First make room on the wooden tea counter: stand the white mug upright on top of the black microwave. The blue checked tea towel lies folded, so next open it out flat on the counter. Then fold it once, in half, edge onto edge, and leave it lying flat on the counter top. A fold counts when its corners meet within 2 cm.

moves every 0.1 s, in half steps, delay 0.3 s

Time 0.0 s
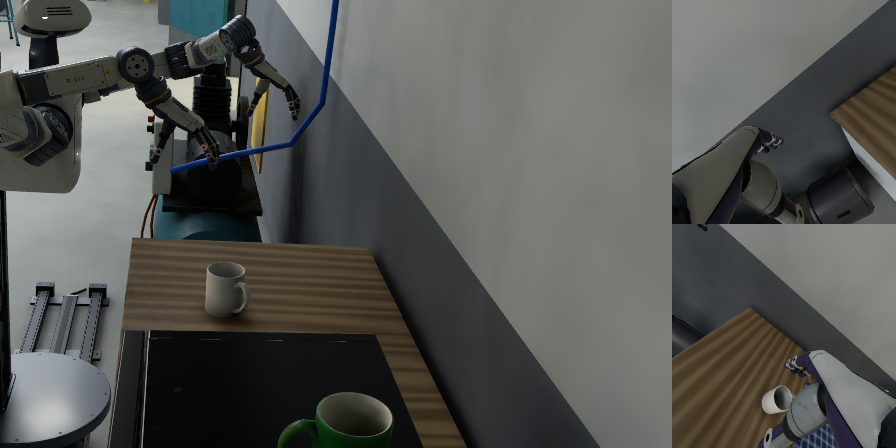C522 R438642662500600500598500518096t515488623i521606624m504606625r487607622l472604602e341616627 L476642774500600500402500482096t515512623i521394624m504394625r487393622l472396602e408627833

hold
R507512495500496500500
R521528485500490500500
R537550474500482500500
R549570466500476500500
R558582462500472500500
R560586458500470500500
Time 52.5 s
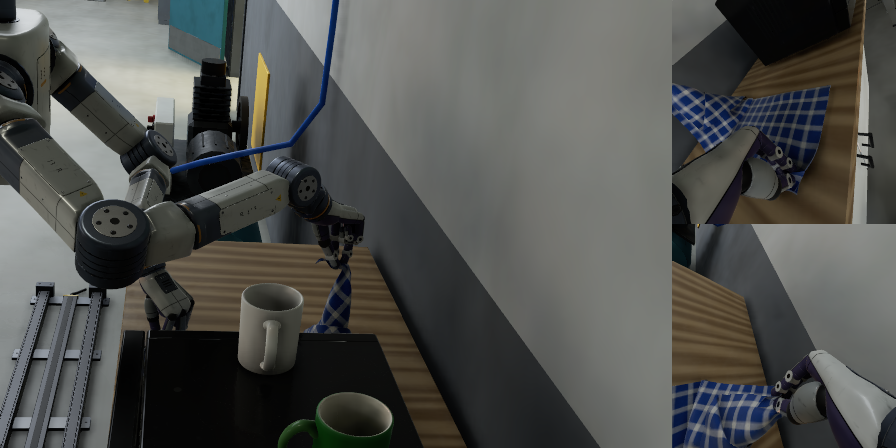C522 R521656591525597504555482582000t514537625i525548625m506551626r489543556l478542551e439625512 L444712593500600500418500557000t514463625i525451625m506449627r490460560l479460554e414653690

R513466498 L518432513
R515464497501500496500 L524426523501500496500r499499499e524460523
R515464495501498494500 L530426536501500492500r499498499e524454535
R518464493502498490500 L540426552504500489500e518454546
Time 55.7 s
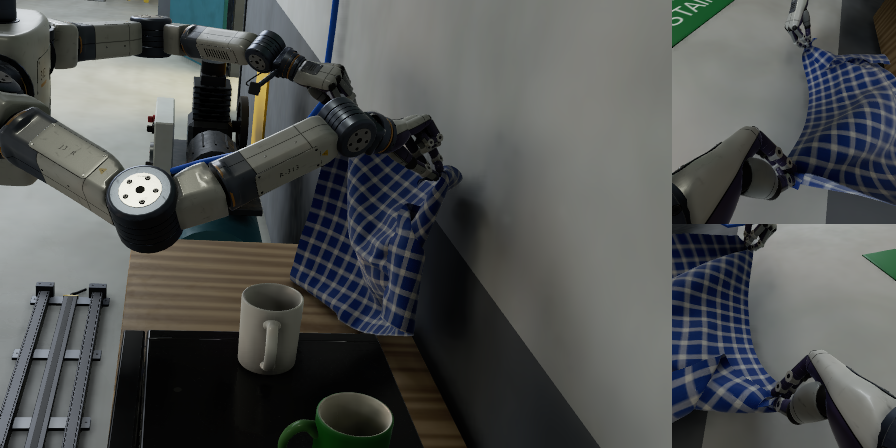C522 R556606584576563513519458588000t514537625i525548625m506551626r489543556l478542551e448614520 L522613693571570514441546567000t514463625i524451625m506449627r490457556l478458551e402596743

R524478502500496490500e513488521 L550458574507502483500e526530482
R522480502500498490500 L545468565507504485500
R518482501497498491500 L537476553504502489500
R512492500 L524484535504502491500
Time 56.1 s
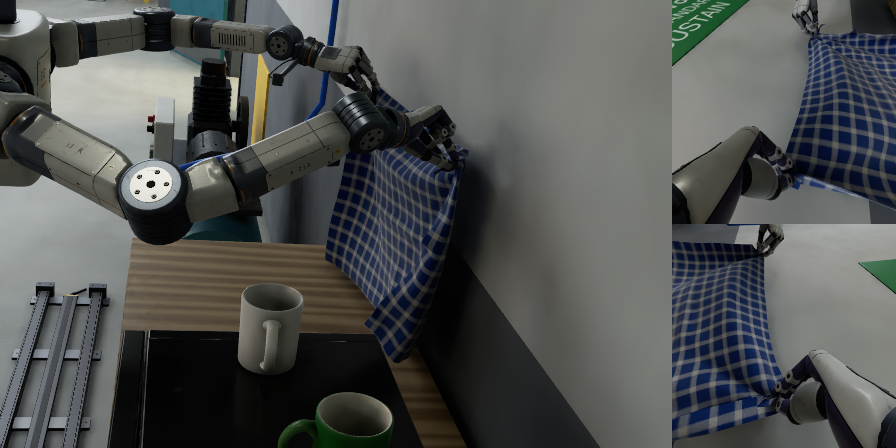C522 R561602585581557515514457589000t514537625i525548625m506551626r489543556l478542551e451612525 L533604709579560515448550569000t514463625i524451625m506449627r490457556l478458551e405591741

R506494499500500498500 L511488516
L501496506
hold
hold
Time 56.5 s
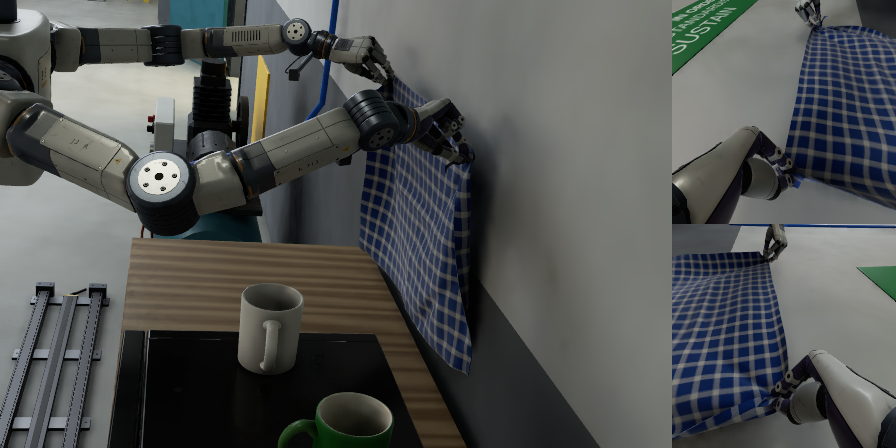C522 R565599585583554515511458590000t514537625i525548625m506552626r489543556l478542551e453610528 L540599717583554515453552571000t513463625i524452625m506448627r490457556l478458551e410600737

hold
hold
hold
hold
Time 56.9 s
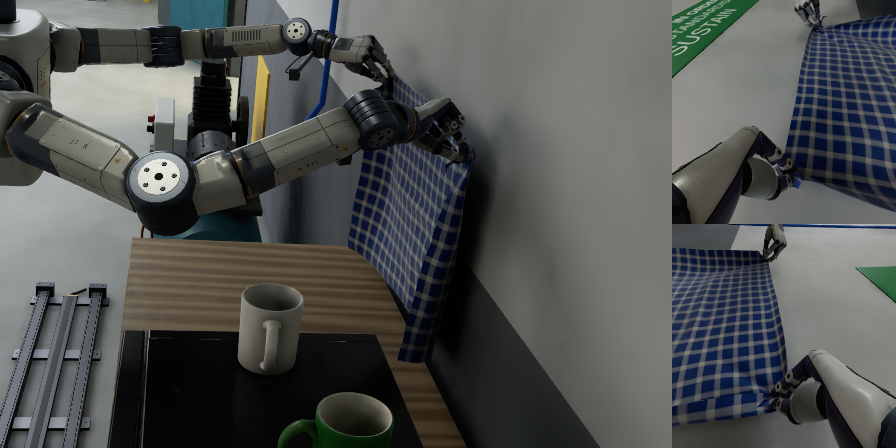C522 R565598585583553515511457590000t514538625i525548625m506552626r489543556l478542551e453610529 L540599718583553515454552572000t513463625i524452625m506448627r490457556l478458551e411600736

R498500498
hold
hold
hold
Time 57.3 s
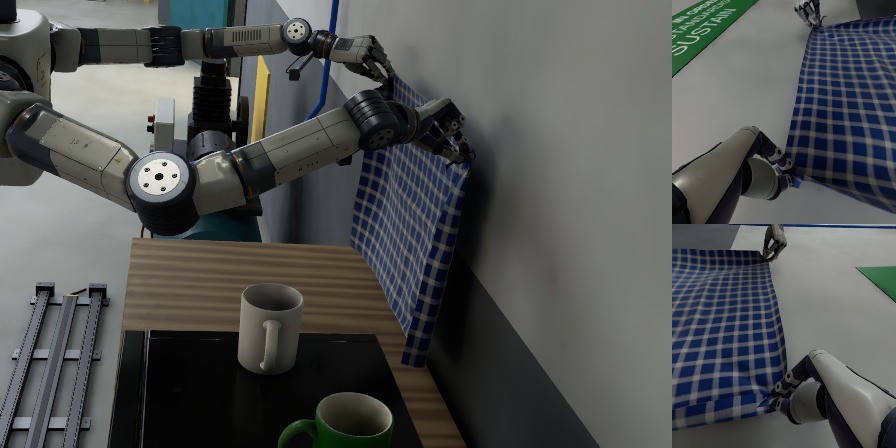C522 R565598585583553515511457590000t514538625i525548625m506552626r489543556l478542551e453610529 L541599718583553515454552572000t513463625i524452625m506448627r490457556l478458551e411600736

hold
hold
hold
hold
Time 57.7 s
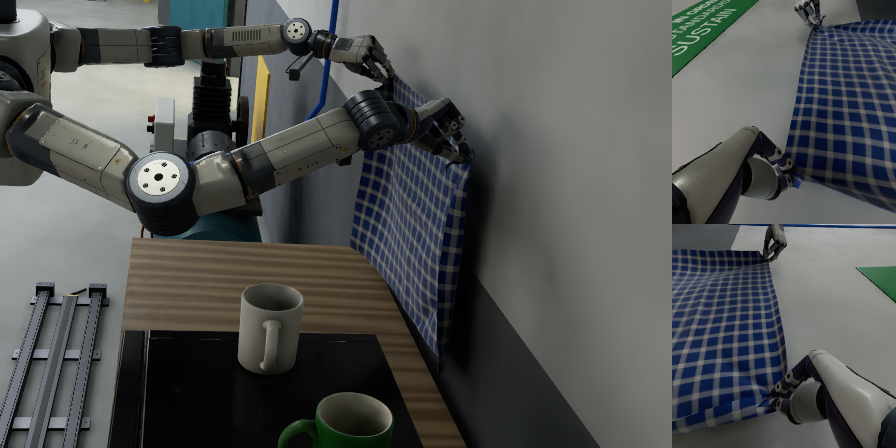C522 R565598585583553515511457590000t514538625i525548625m506552626r489543556l478542551e453610529 L541599718583553515454552572000t513463625i524452625m506448627r490457556l478458551e411600736

hold
hold
hold
hold
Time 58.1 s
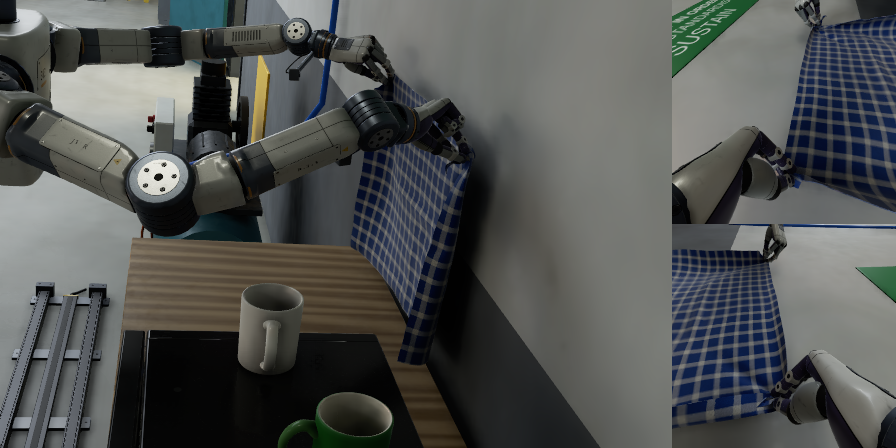C522 R565598585583553515511457590000t514538625i525548625m506552626r489543556l478542551e453610529 L541599718583553515454552572000t513463625i524452625m506448627r490457556l478458551e411600736

hold
hold
hold
hold
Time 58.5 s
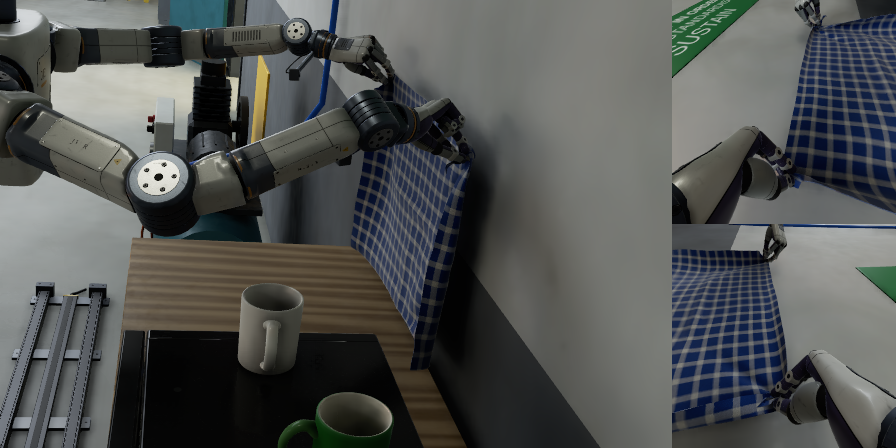C522 R565598585583553515511457590000t514538625i525548625m506552626r489543556l478542551e453610529 L541599718583553515454552572000t513463625i524452625m506448627r490457556l478458551e411600736

hold
hold
hold
hold
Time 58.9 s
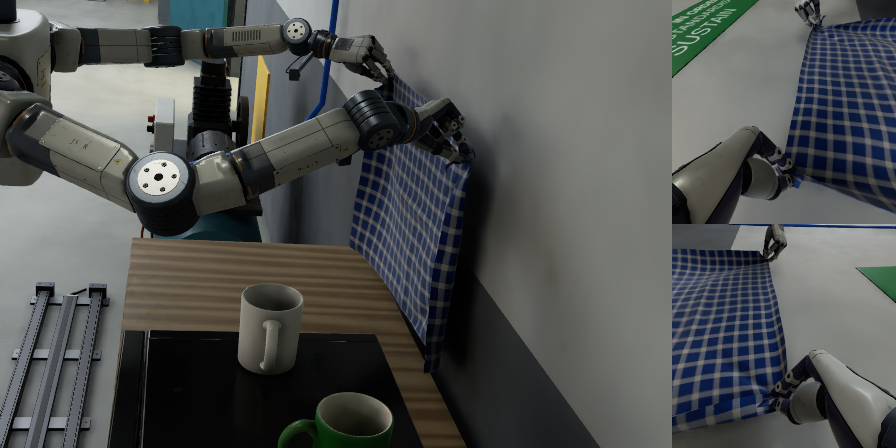C522 R565598585583553515511457590000t514538625i525548625m506552626r489543556l478542551e453610529 L541599718583553515454552572000t513463625i524452625m506448627r490457556l478458551e411600736

hold
hold
hold
hold
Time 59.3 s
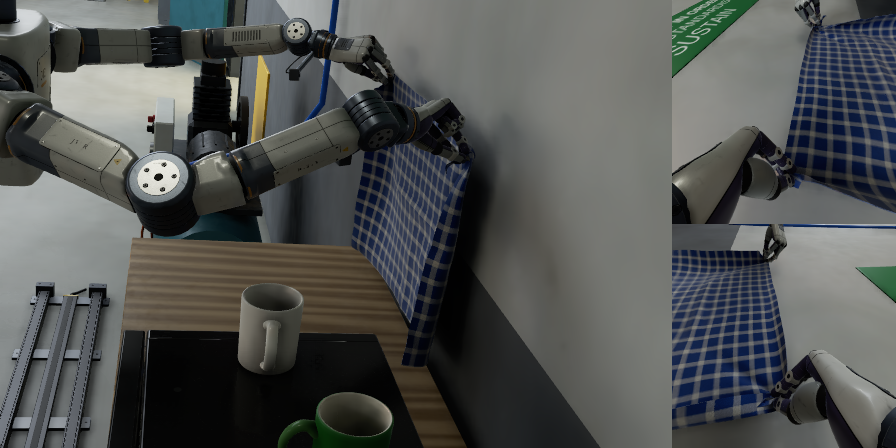C522 R565598585583553515511457590000t514538625i525548625m506552626r489543556l478542551e453610529 L541599718583553515454552572000t513463625i524452625m506448627r490457556l478458551e411600736

hold
hold
hold
hold
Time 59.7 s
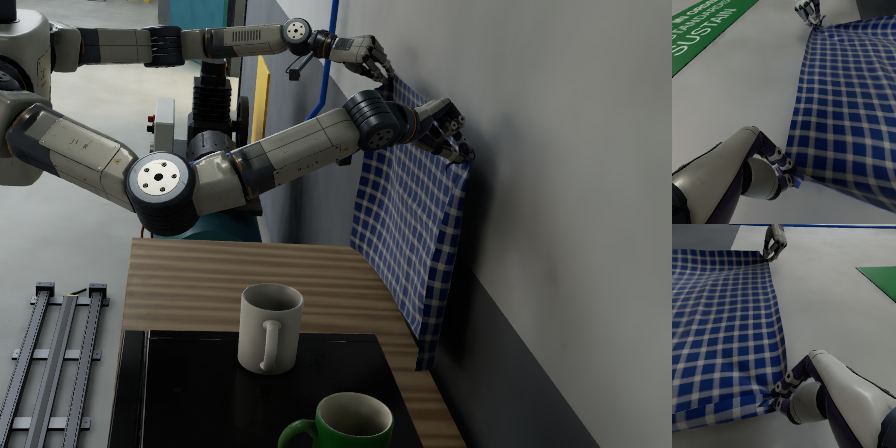C522 R565598585583553515511457590000t514538625i525548625m506552626r489543556l478542551e453610529 L541599718583553515454552572000t513463625i524452625m506448627r490457556l478458551e411600736

hold
hold
hold
hold
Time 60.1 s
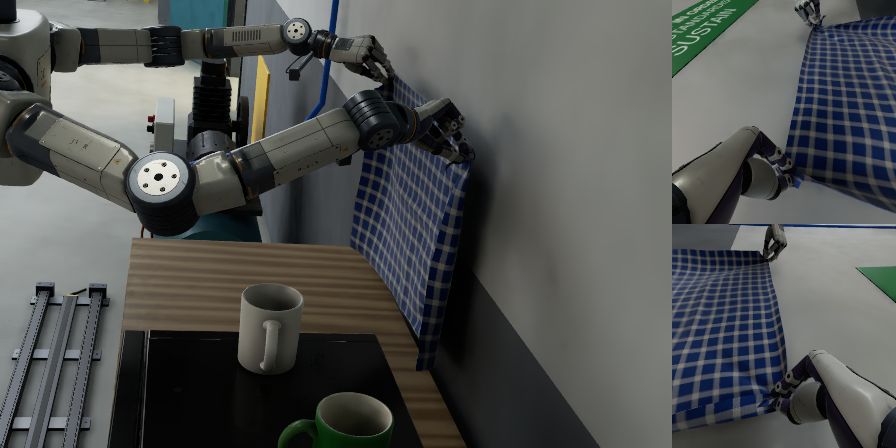C522 R565598585583553515511457590000t514538625i525548625m506552626r489543556l478542551e453610529 L541599718583553515454552572000t513463625i524452625m506448627r490457556l478458551e411600736

hold
R485508495494496501500 L484510497506502503500
R465520492485492503500 L465520494509506504500
R445532488478486508500 L443530490515510505500
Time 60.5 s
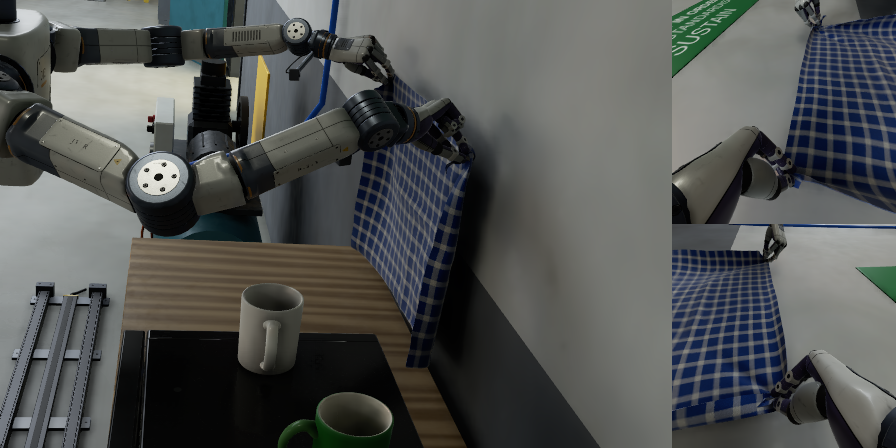C522 R565598585583553515511457590000t514538625i525548625m506552626r489543556l478542551e453610529 L541599718583553515454552572000t513463625i524452625m506448627r490457556l478458551e411600736

R431540486474484510500 L429540485519514507500
R422550484471482513500 L422552484521514510500e440500538
R418560483473480515500 L418562483521516510500e434502537
R420572484476480518500 L417572485521516510500
